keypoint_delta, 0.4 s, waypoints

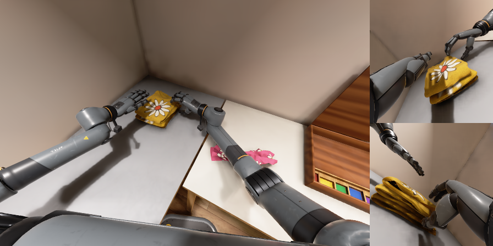R -42 527 541, -66 62 43, -51 -79 34, 57, tips 16 10 124, 27 83 125, 6 84 125, -16 83 121. L -225 499 467, 25 89 38, -39 45 -80, 28, tips 58 -103 74, 33 -143 97, 6 -153 101, -22 -145 97. Base. Camera 1371, 0 78 63, 100 0 0

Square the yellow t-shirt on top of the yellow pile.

R489499505500502501496494503t500500500i500500500m500500500r500500500 L499499500504498503500502495t499500500i500500500m500501500r500501500 B500500500
